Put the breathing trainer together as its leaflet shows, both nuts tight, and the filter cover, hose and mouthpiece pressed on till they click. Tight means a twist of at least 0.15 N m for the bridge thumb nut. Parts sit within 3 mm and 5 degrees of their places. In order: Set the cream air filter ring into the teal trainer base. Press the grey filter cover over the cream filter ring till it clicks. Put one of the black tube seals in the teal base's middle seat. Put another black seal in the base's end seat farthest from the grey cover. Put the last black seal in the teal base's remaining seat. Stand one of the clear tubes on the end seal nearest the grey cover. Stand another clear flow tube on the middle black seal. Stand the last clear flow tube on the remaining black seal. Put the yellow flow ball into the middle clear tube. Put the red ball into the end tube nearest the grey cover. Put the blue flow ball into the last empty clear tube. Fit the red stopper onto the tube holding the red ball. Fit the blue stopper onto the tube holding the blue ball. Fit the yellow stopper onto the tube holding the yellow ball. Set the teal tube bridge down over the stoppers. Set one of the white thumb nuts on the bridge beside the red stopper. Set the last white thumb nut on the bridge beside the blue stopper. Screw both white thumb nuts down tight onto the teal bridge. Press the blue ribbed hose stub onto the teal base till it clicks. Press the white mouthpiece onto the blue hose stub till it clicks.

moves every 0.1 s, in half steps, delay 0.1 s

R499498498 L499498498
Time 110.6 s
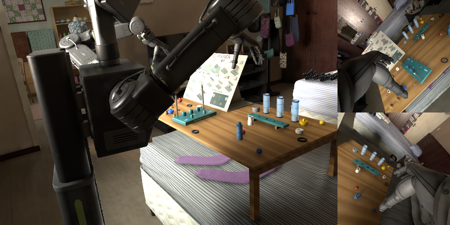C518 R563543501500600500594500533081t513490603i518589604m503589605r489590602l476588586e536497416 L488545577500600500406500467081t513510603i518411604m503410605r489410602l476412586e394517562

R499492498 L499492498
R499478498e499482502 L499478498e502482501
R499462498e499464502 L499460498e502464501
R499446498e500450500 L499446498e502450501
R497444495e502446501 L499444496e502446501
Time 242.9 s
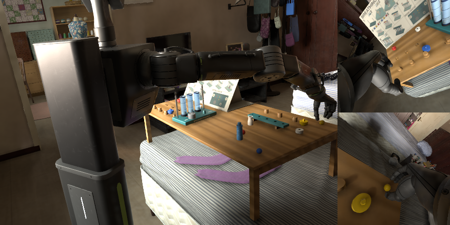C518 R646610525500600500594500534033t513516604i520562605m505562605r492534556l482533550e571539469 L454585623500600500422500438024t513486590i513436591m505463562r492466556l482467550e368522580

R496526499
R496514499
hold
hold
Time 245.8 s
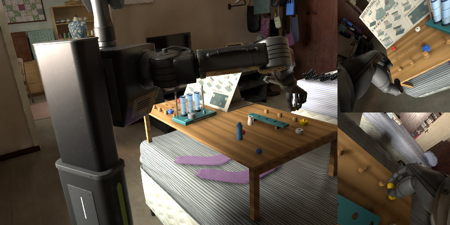C518 R619600538501600499587500550016t513524605i520553605m505552605r492534554l482533549e572531460 L454585623500600500422500438024t513486590i513436591m505463562r492466556l482467550e368522580

R362468561501468502500e499480518
R362468561499468502500e498480529
R364468561499468502500e496480532
R364468561500466500500e495484543
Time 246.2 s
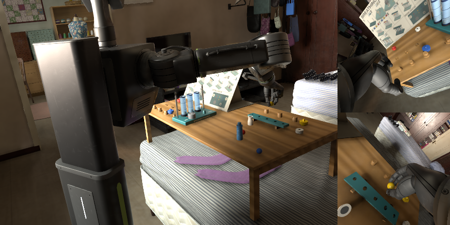C518 R599595548500600500578500563016t513524604i520553605m505553605r492534554l482533549e572528461 L454585623500600500422500438024t513486590i513436591m505463562r492466556l482467550e368522580

R364468561500466500500e494482548
R364468561499466502500e492482554
R364468561499466502500e489482564
R364468561499468502500e486482567
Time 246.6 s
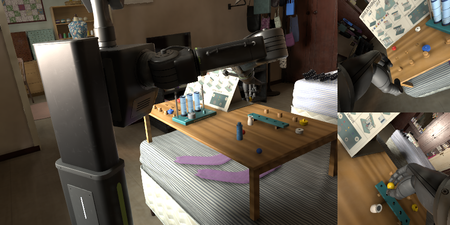C518 R578590557501600500565500576016t513524604i520553605m505553605r492534554l482533549e571525467 L454585623500600500422500438024t513486590i513436591m505463562r492466556l482467550e368522580

R365470559499468502500e482480572
R365468559502468501500e477478575
R367468560502468501500e472476579
R365468559502470501500
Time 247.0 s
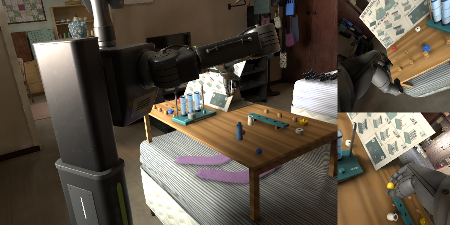C518 R558586567500600499552500586016t513524604i520553605m505553605r492534554l482533549e569522477 L454585623500600500422500438024t513486590i513436591m505463562r492466556l482467550e368522580

R367468560500472500500
R367468560499472502500
R374472556499474502500e454484584
R382476552501478502500e451486579
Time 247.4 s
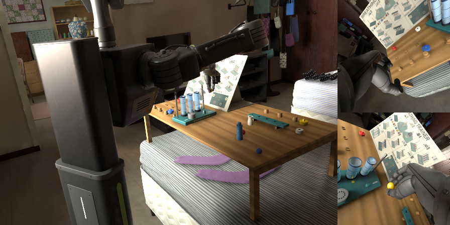C518 R538581577501600499538500593016t513524604i520553605m505553605r492534554l482533549e564518490 L454585623500600500422500438024t513486590i513436591m505463562r492466556l482467550e368522580

R396486546502482501500e454490570
R411496538502486501500e456496562
R436510526e466506548
R460520515
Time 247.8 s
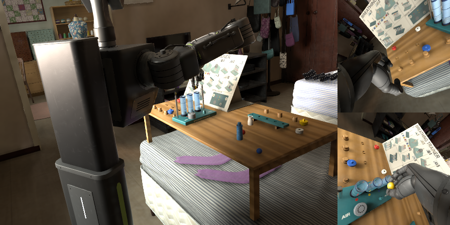C518 R521578585500600500527500596016t513524604i520553605m505553605r492534554l482533549e556516502 L454585623500600500422500438024t513486590i513436591m505463562r492466556l482467550e368522580

R481520507
R491518502
hold
hold
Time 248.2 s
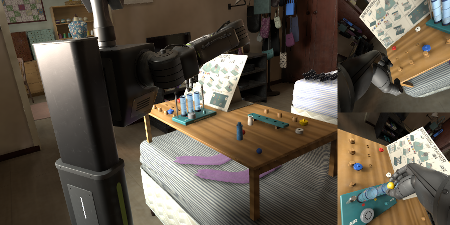C518 R515581588500600500526500597016t513524604i520553605m505553605r492534554l482533549e554518506 L454585623500600500422500438024t513486590i513436591m505463562r492466556l482467550e368522580

hold
R501500496
hold
hold
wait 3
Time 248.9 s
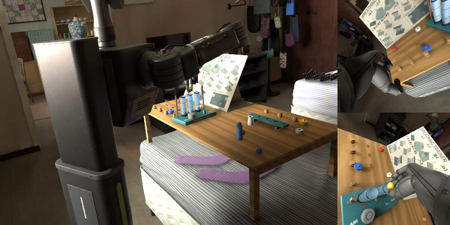C518 R515582588500600500526500597016t513524604i520553605m505553605r492534554l482533549e554518506 L454585623500600500422500438024t513486590i513436591m505463562r492466556l482467550e368522580

R503498497
hold
R504498495
hold
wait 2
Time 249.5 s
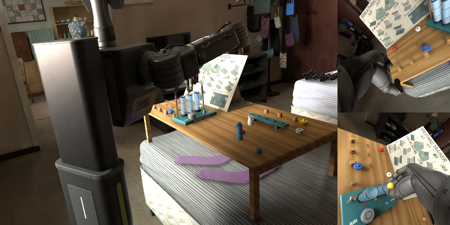C518 R516582588500600500526500597016t513524604i520553605m505553605r492534554l482533549e554518506 L454585623500600500422500438024t513486590i513436591m505463562r492466556l482467550e368522580

R501500498
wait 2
R501502498
R501504498
R500506500
R500508500
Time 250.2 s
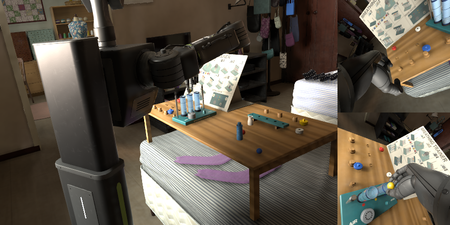C518 R516583588500600500526500597016t513524604i520553605m505553605r492534554l482533549e554519506 L454585623500600500422500438024t513486590i513436591m505463562r492466556l482467550e368522580

R499508498
R499508498
R499508496
R501506498
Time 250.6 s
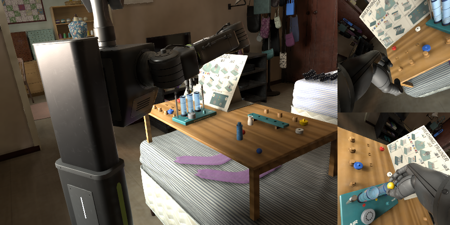C518 R516584588500600500526500597016t513524604i520553605m505553605r492534554l482533549e554519506 L454585623500600500422500438024t513486590i513436591m505463562r492466556l482467550e368522580

hold
hold
R501500496
hold
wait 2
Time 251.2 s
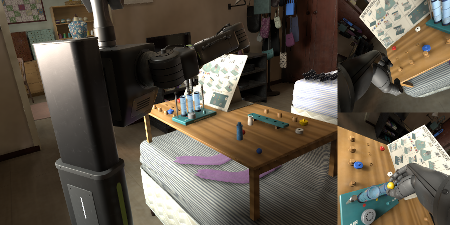C518 R516585588500600500526500597016t513524604i520553605m505553605r492534554l482533549e554520506 L454585623500600500422500438024t513486590i513436591m505463562r492466556l482467550e368522580

Rt500501500
Rt500499500m500499500
Ri500501500m500501500
Rt500498500i500502500m500502500
Rt500498500i500503500m500503500
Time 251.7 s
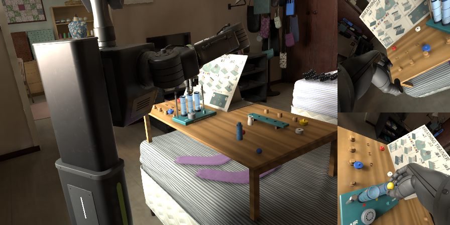C518 R516585588500600500526500597017t513523604i520553605m505553605r492534554l482533549e554520506 L454585623500600500422500438024t513486590i513436591m505463562r492466556l482467550e368522580

Rt500497500i500504500m500504500
Rt500497500i500505500m500506500r500500501l500500501
hold
Rr500500501
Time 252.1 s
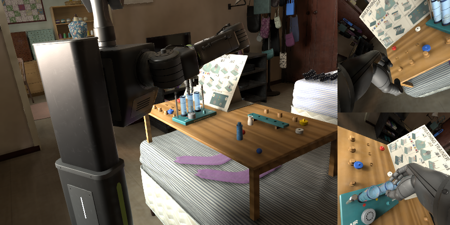C518 R516585588500600500526500597025t513520604i520558605m505557605r492534554l482533549e554520506 L454585623500600500422500438024t513486590i513436591m505463562r492466556l482467550e368522580

Rr500500501
R501492498
R499482498
R504472493500496500500
